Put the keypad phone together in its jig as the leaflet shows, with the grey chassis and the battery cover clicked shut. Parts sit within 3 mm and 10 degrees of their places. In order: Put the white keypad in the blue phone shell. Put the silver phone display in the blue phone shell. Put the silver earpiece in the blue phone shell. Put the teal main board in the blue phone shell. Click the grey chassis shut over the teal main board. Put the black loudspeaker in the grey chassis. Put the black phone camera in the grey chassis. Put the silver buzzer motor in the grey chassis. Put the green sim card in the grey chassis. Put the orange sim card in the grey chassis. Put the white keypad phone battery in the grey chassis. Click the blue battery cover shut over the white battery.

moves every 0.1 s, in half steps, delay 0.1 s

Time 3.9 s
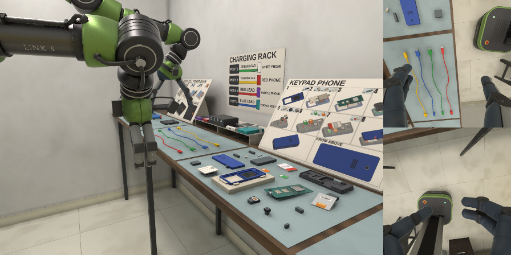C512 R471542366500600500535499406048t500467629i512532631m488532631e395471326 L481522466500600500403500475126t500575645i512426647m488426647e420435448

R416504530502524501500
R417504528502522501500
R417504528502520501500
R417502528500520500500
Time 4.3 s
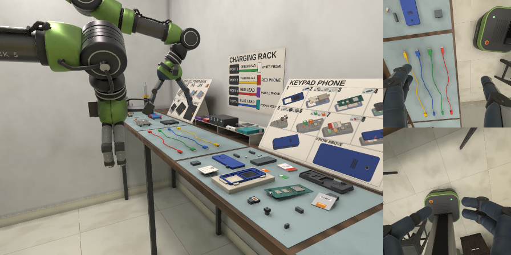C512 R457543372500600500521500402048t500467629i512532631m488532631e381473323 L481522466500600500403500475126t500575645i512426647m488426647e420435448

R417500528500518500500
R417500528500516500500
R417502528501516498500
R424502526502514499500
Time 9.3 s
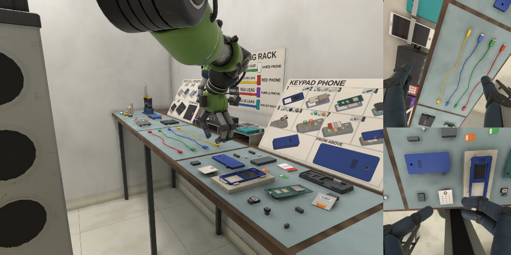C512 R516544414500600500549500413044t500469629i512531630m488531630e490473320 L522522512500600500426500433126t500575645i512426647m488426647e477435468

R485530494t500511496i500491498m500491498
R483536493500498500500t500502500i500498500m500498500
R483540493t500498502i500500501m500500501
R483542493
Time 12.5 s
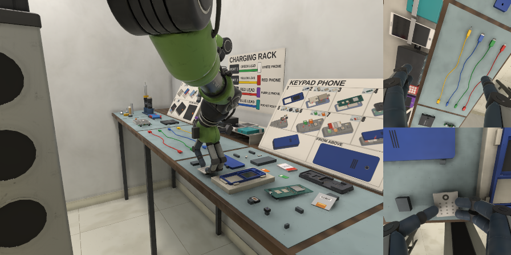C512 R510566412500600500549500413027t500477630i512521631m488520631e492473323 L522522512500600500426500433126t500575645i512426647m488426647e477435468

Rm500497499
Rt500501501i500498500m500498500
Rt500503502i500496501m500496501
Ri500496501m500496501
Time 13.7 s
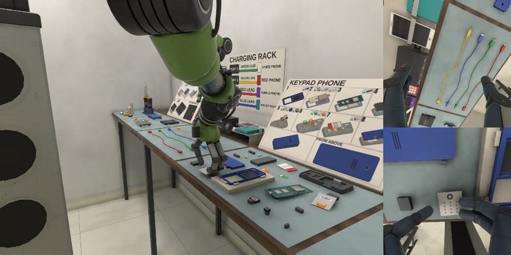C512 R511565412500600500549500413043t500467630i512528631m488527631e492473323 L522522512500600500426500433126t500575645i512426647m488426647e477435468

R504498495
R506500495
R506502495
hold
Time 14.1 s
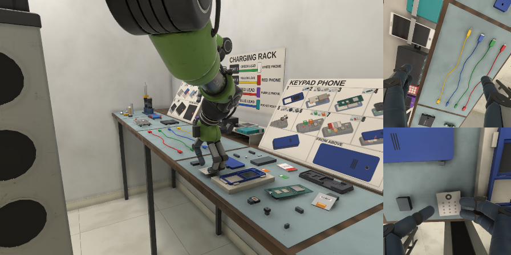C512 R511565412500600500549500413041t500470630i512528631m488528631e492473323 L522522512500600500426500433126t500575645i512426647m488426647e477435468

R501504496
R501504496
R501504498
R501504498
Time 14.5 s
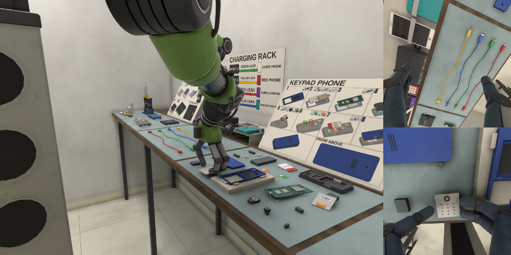C512 R512566411500600500549500413041t500470630i512528631m488528631e492473323 L522522512500600500426500433126t500575645i512426647m488426647e477435468

hold
hold
R498500499
hold
hold
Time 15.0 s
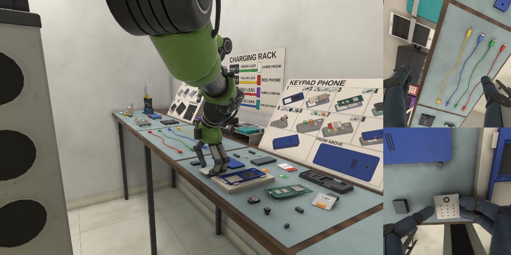C512 R512566411500600500549500413041t500470630i512528631m488528631e492473323 L522522512500600500426500433126t500575645i512426647m488426647e477435468

hold
Rt500505500i500495500m500495500
hold
Rt500505500i500495500m500495500
Rt500501500i500499500m500499500
Rt500502499i500499499m500498499
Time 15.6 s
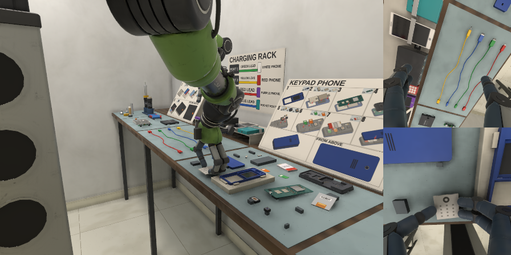C512 R512566411500600500549500413035t500474630i512525631m488525631e492473323 L522522512500600500426500433126t500575645i512426647m488426647e477435468

Rt500503498i500499499
Rt500504498i500497499m500497499
hold
hold
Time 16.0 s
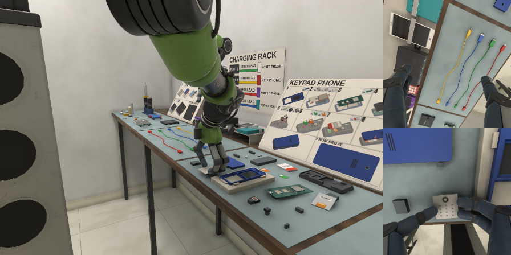C512 R512566411500600500549500413031t500476629i512524630m488524631e492473323 L522522512500600500426500433126t500575645i512426647m488426647e477435468

R499496498
R499494498
R499488498
R501484498
R502480494
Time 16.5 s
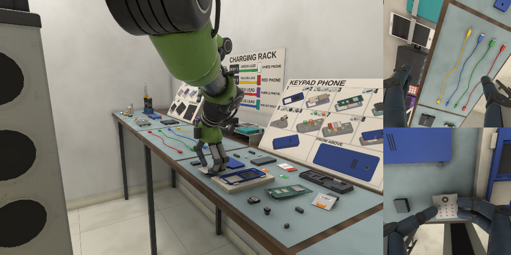C512 R512565411500600500549500413031t500476629i512524630m488524631e492473323 L522522512500600500426500433126t500575645i512426647m488426647e477435468

R504476493
R505476489
R507476490
R510480486500502500500
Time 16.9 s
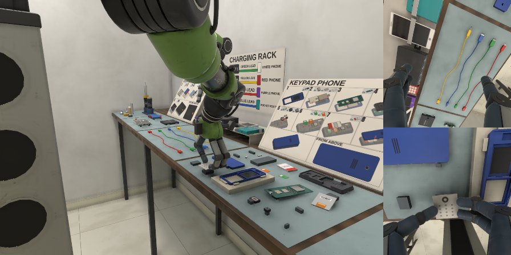C512 R512562410500600500549500413031t500476629i512524630m488524631e491473321 L522522512500600500426500433126t500575645i512426647m488426647e477435468

R511482484
R514486481
R514488481
R516490480
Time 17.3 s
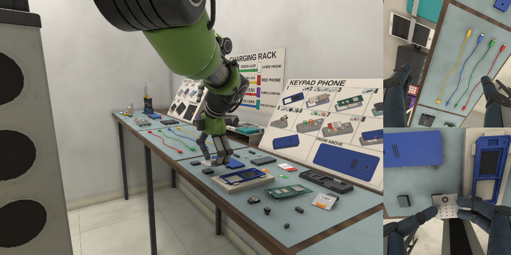C512 R514559408500600500549500413031t500476629i512524630m488524631e489472319 L522522512500600500426500433126t500575645i512426647m488426647e477435468

R516492480500502500500
R517494478
R517496478
R517498478500502500500
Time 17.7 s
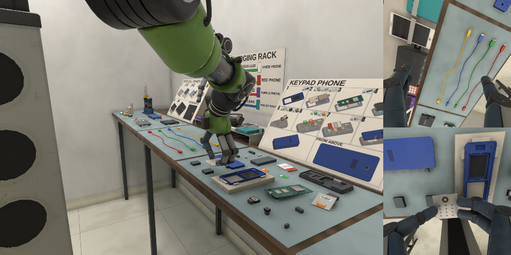C512 R517558405500600500548500412031t500476629i512524630m488524631e487472318 L522522512500600500426500433126t500575645i512426647m488426647e477435468

R516498480
R514500479
R515500477
R515502477501502498500
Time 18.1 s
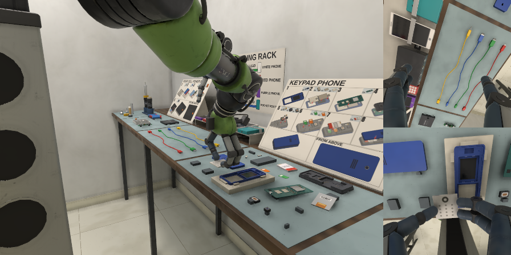C512 R520557402500600500547500412031t500476629i512524630m488524631e485472317 L522522512500600500426500433126t500575645i512426647m488426647e477435468

R517502478
R516502480
R516502480498502499500
R514506479
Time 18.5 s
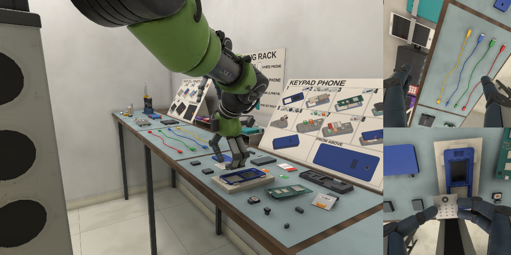C512 R523558398500600500546500411031t500476629i512524630m488524631e483471316 L522522512500600500426500433126t500575645i512426647m488426647e477435468

R514508479
R514510479500502500500
R514512481
R510514486
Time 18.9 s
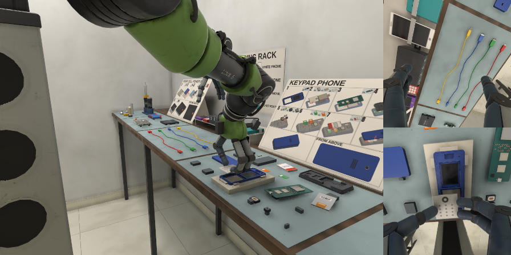C512 R525559395500600500546500411031t500476629i512524630m488524631e482471317 L522522512500600500426500433126t500575645i512426647m488426647e477435468

R505516489
R504514495
R501510496
R501506498
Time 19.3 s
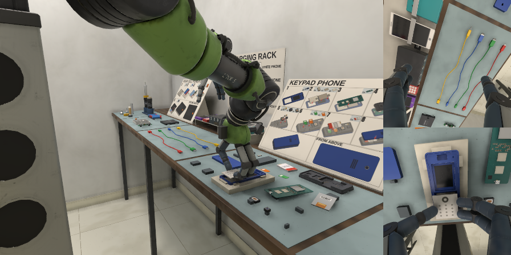C512 R527562393500600500545500411031t500476629i512524630m488524631e482471318 L522522512500600500426500433126t500575645i512426647m488426647e477435468

hold
hold
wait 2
R500500500
R500502500
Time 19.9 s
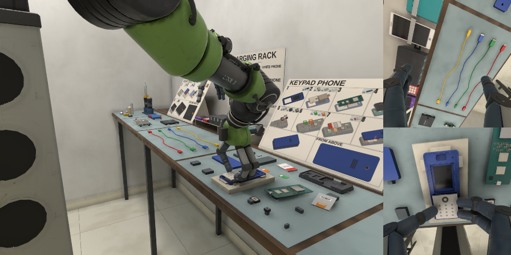C512 R527563393500600500545500411031t500476629i512524630m488524631e482472318 L522522512500600500426500433126t500575645i512426647m488426647e477435468

R500504500
R499504498
hold
R499502498
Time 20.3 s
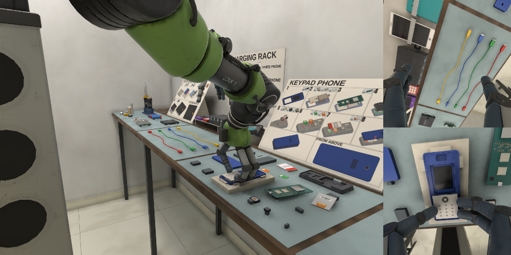C512 R527563393500600500545500411031t500476629i512524630m488524631e482472319 L522522512500600500426500433126t500575645i512426647m488426647e477435468

hold
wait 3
Rt500501500i500499500m500499500
Rt500499500i500501500m500501500
Rt500498500i500503500m500503500
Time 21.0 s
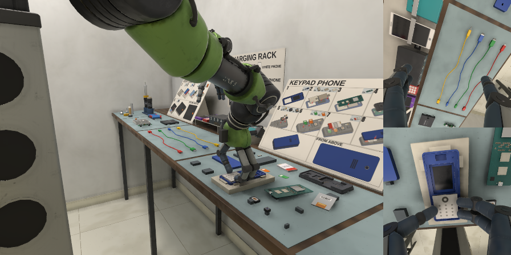C512 R527564393500600500545500411031t500476629i512524631m488524631e482472319 L522522512500600500426500433126t500575645i512426647m488426647e477435468

Rt500497500
Rm500503500
hold
Rt500499501
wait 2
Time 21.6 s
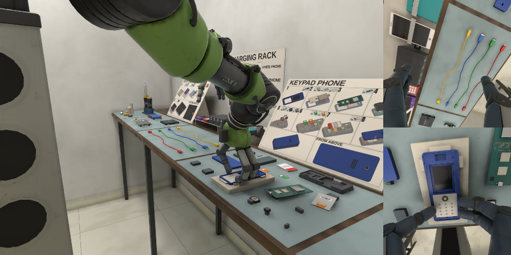C512 R527563393500600500545500411037t500473629i512527631m488527631e482472319 L522522512500600500426500433126t500575645i512426647m488426647e477435468

R499492498i500499500m500499500
R499486498
R504476495
R510470493501498498500
R521466483503496497500
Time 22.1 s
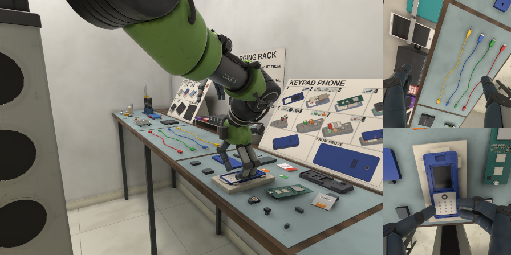C512 R528561392500600500545500411036t500473630i512526631m488526631e482471318 L522522512500600500426500433126t500575645i512426647m488426647e477435468

R531466478503494497500
R539472472504492495500
R544478469502492494500
R545486465502492494500
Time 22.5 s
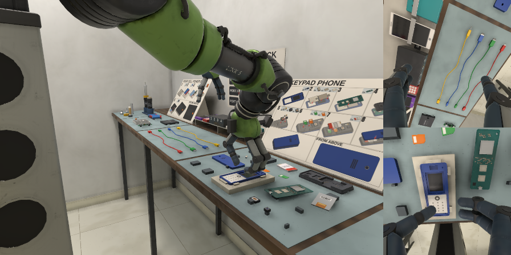C512 R533556389502600502548500413036t500473630i512526631m488526631e479471318 L522522512500600500426500433126t500575645i512426647m488426647e477435468

R548490464502492494500
R548492464504492493500
R547492466504492493500
R547496466504492493500
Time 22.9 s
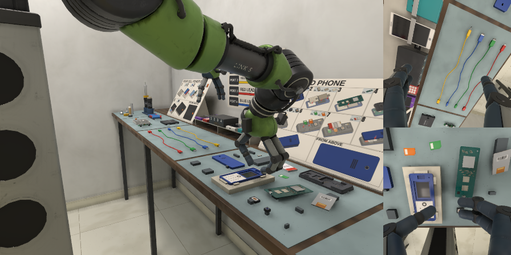C512 R540554384505600503552500415036t500473630i512526631m488526631e478471322 L522522512500600500426500433126t500575645i512426647m488426647e477435468

R549498466502490494500
R549500466502490494500
R547500466504490495500
R547502466504492493500
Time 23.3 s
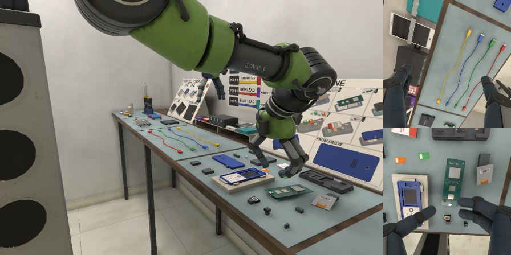C512 R548554379508599506556500417036t500473630i512526631m488526631e479472326 L522522512500600500426500433126t500575645i512426647m488426647e477435468

R547502466504492495500
R547504468504492495500
R549504468504492495500
R547508468504492495500
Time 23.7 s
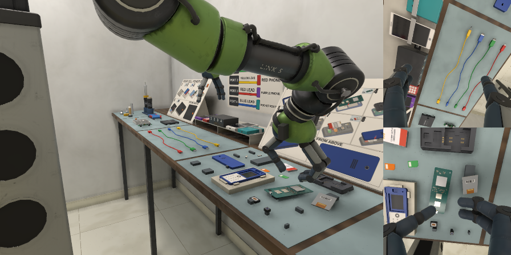C512 R557555373511599510561501421036t500473630i512526631m488526631e482473329 L522522512500600500426500433126t500575645i512426647m488426647e477435468

R549512468502492492500
R546518470502492494500
R543524473504492495500
R535528479503494497500
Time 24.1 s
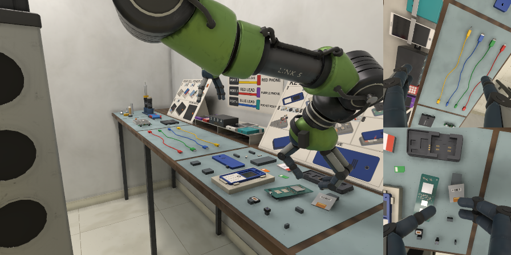C512 R566557368514598512565500424036t500473630i512526631m488526631e488473332 L522522512500600500426500433126t500575645i512426647m488426647e477435468

R527528485
R517526492501498498500
R509520496
R502514499
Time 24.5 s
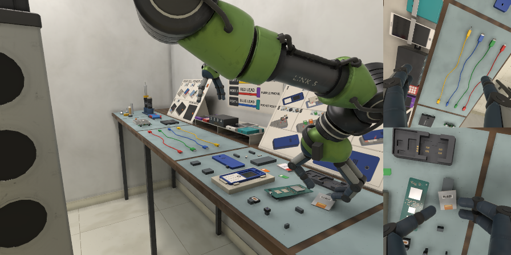C512 R570562366515598514566501425036t500473630i512526631m488526631e494474333 L522522512500600500426500433126t500575645i512426647m488426647e477435468

hold
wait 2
R498500499
R498502499501500498500
R500506500
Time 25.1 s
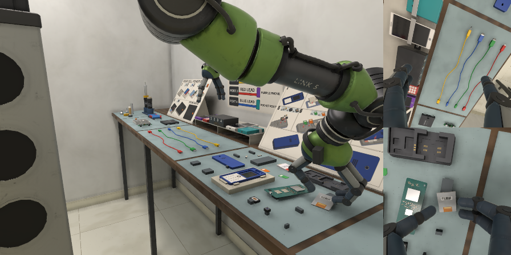C512 R570563366515598514566500425036t500473630i512526631m488526631e495474333 L522522512500600500426500433126t500575645i512426647m488426647e477435468

R501508498503500497500
R502510499
R501512498503500497500
R500512500501502496500
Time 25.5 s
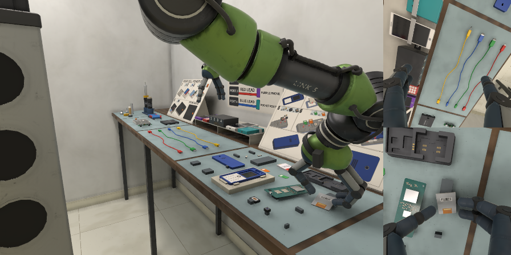C512 R571565366516597515566500425036t500473630i512526631m488526631e495474334 L522522512500600500426500433126t500575645i512426647m488426647e477435468

R498512501501502496500
R498510501
R500506500503500497500
R500504500
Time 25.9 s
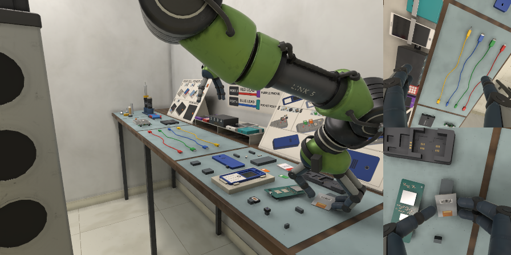C512 R571567366518597515566499425036t500473630i512526631m488526631e496474334 L522522512500600500426500433126t500575645i512426647m488426647e477435468

hold
R498500499500500500500
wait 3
Rt500505500i500495500m500495500
hold
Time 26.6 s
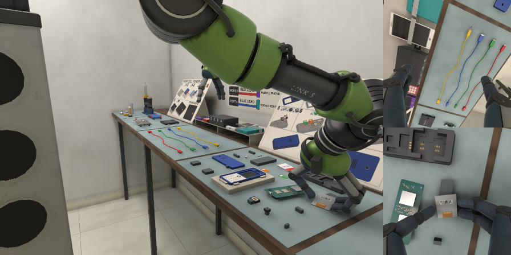C512 R571567366519597516566500425036t500473630i512526631m488526631e496474334 L522522512500600500426500433126t500575645i512426647m488426647e477435468

Rt500505500i500495500m500495500
Ri500499500m500498500
Rt500502499i500499499m500499499
Rt500503498i500498499m500498499
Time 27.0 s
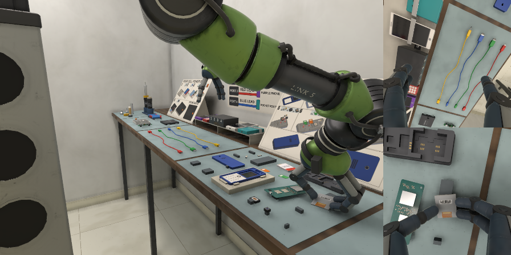C512 R571567366519597516566500425027t500477630i512521631m488522631e496474334 L522522512500600500426500433126t500575645i512426647m488426647e477435468

hold
Rt500503499i500497499m500497499
hold
hold
